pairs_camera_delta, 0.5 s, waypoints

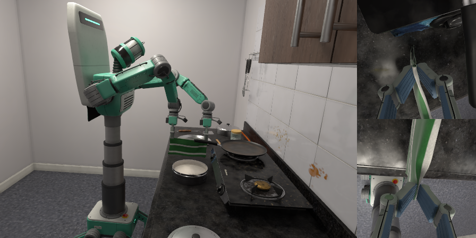R -42 118 1547, -7 100 -2, -6 -3 -100, 4. L 178 132 1533, -6 100 -3, -7 -3 -100, 4. Base. Camera 612, 5 -97 -23

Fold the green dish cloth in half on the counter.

R: position x=+1 y=+1 z=+0 rotation rx=-0.1 ry=+0.0 rz=+0.1 grip=-4 | L: position x=+1 y=+0 z=+0 rotation rx=+0.0 ry=+0.0 rz=+0.1 grip=-4 | base forward=+0 left=+0 turn_left=+0.0
